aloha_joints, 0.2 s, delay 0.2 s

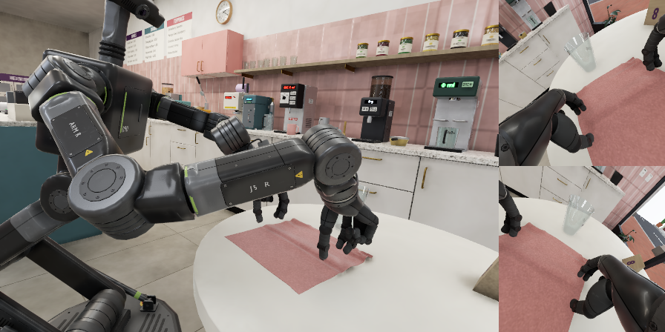R joints 58 40 -25 71 70 -78 -25, 617 -327 43, -7 9 -99, 83 56 0, 45, tips 15 17 125, 23 77 126, 6 77 125, -10 40 66, -21 39 59. L joints 84 -17 -87 68 39 -102 117, 508 -168 43, 6 -10 -99, -83 -56 1, 45, tips 15 -16 124, 24 -77 125, 6 -77 125, -10 -40 66, -22 -40 60. Torso joints 190. Camera 425 -795 279, 4 98 -18, 100 -3 7
[1.473, -0.297, -1.527, 1.188, 0.680, -1.788, 2.035, 0.47, 0.015, -0.016, 0.124, 0.024, -0.077, 0.125, 0.006, -0.077, 0.125, -0.010, -0.040, 0.066, -0.022, -0.040, 0.060, 1.005, 0.702, -0.439, 1.235, 1.220, -1.355, -0.444, 0.47, 0.015, 0.017, 0.125, 0.023, 0.077, 0.126, 0.006, 0.077, 0.125, -0.010, 0.040, 0.066, -0.021, 0.039, 0.059, 0.190]

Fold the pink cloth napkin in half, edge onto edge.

[1.443, -0.294, -1.553, 1.180, 0.652, -1.764, 2.047, 0.47, 0.015, -0.017, 0.124, 0.024, -0.077, 0.125, 0.006, -0.077, 0.125, -0.010, -0.040, 0.065, -0.021, -0.040, 0.059, 0.977, 0.690, -0.436, 1.220, 1.219, -1.320, -0.465, 0.47, 0.015, 0.017, 0.125, 0.023, 0.077, 0.126, 0.006, 0.077, 0.125, -0.010, 0.040, 0.066, -0.021, 0.039, 0.059, 0.190]
